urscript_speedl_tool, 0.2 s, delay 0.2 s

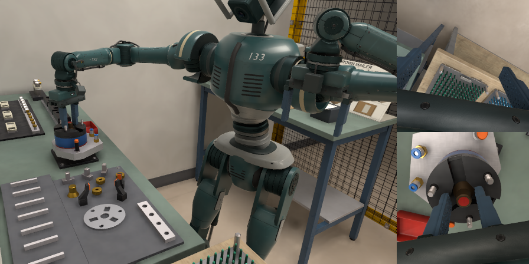R -415 414 1029, 0 100 0, -45 0 -89, 34. L 264 234 668, 0 100 0, 77 0 -64, 110. Base. Camera 536, 2 38 93, 100 -6 0

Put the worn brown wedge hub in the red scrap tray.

speedl(in_tool([0.000, 0.000, 0.000, 0.00, 0.00, 0.00]), a=5) # right
rq_move(255) # right
speedl(in_tool([0.000, 0.000, 0.000, 0.00, 0.00, 0.00]), a=5) # left
rq_move(0) # left
set_base([0.000, 0.000, 0.00])
